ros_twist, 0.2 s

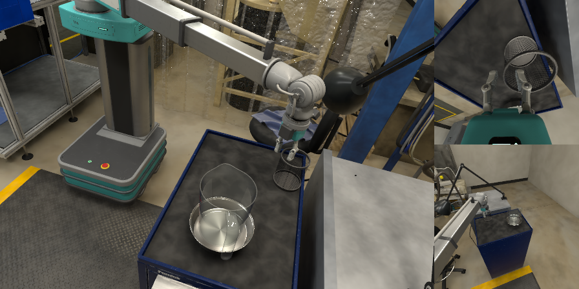R 582 933 92, 0 0 -100, 50 86 0, 31. Camera 1250 860 609, -76 -14 -63, -27 95 12

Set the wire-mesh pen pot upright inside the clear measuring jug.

twist: {linear: {x: -0.019, y: -0.005, z: -0.001}, angular: {x: 0.00, y: 0.00, z: -0.02}}
gripper: {position: 0.000}
